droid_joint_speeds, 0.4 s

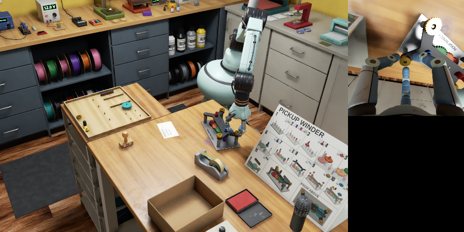R joints 71 44 77 11 57 146, 174 -565 886, -1 1 -100, -73 68 1, 32, tips 0 -24 146, 21 12 146, -21 12 147. Torso joints 233. Base. Camera 532 -1816 1824, -40 73 -56, 87 49 1

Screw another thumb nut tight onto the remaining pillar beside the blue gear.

[0.00, 0.01, -0.01, 0.00, 0.01, -1.97, 0.77, 0.000, 0.000, 0.000, 0.000, 0.000, 0.000, 0.000, 0.000, 0.000, 0.000, 0.000, 0.000, 0.000]
